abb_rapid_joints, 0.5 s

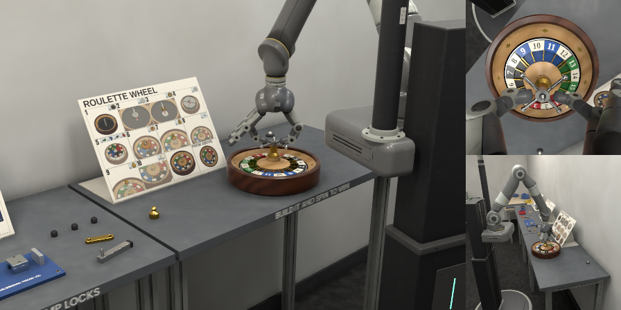R joints -5 27 17 128 -24 30 -36, 448 146 112, 0 1 -100, 46 89 1, 34, tips 0 -30 158, 30 123 158, 0 27 160, -30 122 159. Torso joints 872. Base. Camera -1041 952 701, 85 -39 -35, -41 -91 0
MoveAbsJ [-5.3,27.5,16.5,127.9,-23.9,30.5,-35.8], vmax, fine, tool0;
g_MoveTo 34.4;
Set_thumb [0.0,-30.2,157.6];
Set_index [30.3,123.3,158.3];
Set_middle [0.0,27.5,160.3];
Set_ring [-30.3,122.2,159.3];
Set_torso [872.2];
Set_base [0.0,0.0,0.0];

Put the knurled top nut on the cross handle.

MoveAbsJ [-3.1,26.1,19.2,128.0,-25.2,32.5,-35.6], vmax, fine, tool0;
g_MoveTo 34.6;
Set_thumb [0.0,-30.1,157.7];
Set_index [30.3,124.7,156.7];
Set_middle [0.0,28.0,160.3];
Set_ring [-30.3,126.0,155.4];
Set_base [0.1,0.0,0.0];
